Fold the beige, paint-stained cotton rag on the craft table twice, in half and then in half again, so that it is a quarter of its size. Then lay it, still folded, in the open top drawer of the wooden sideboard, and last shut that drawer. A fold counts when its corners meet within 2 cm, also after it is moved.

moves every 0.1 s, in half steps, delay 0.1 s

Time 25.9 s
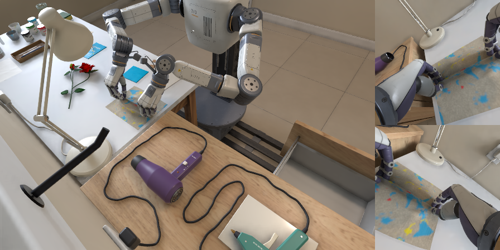C551 R412671434507599489439496421000t515538625i524553626m507553626r490540566l479539560e394634537 L445671408488599505562504579001t516463624i524446625m507448625r490460566l479461559e544652411

Rt500507498i498496499m499497499 Lt499494500i500506499m499505500
Rt501512496i498495498m499495498r500500498l500501498 Lt500493500
Rt501516494i497492497m499492496r500500497l501500497 Lt500492498i498504499
Rt501517494l501500497 L500510500t501486496i497507498m499507497r500500498l500500498
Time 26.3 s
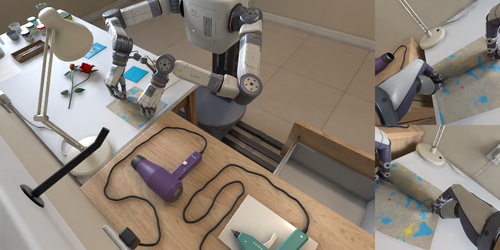C551 R412671434507599489439496421000t515538626i524549625m506553626r490540565l479539559e394634537 L444671408488599504562504579000t515463626i525450626m506450626r490460566l479461559e544651411

Rr500500497l501500497 Lt501482494i497509497m499509496r500500497
Rr500500497 Lt501483494l501500497
Rl500500498 Lr500500497
Rr500500497l500500498 Lr500500497l501499498
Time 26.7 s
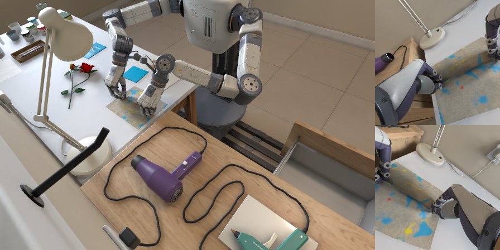C551 R412671434507599489439496421000t515538626i524548625m506552626r491540561l479539555e394634537 L444671408488599504562504578000t515463626i525451625m506451626r491460563l479461557e543651411

Rl500500498 Ll500500498
Rr500501497l500501498 Lr499500497l500500498
Rl500501498 Ll500500498
R499504501r499501498 L501506499r500499497l500499498
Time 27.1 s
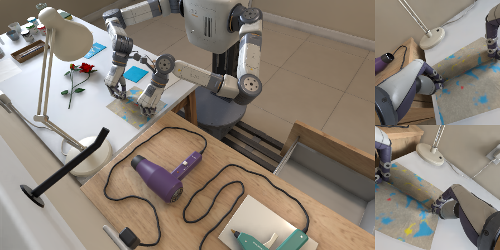C551 R412671434507599489439496421000t515538626i524548625m506552626r491540558l479540553e394634537 L444671408488599504562504578000t515463626i525451625m506451626r490460559l479461554e543651411

R499496501r499501499l500501499 L501498499l500499498
R499480501503500500500 L500482500503500497500r500499498e497482494
R501460501504500499500r500502499l500501499 L501460501503500497500r499499499l500499499
R505444506507500493500 L507442504506500495500l500499499
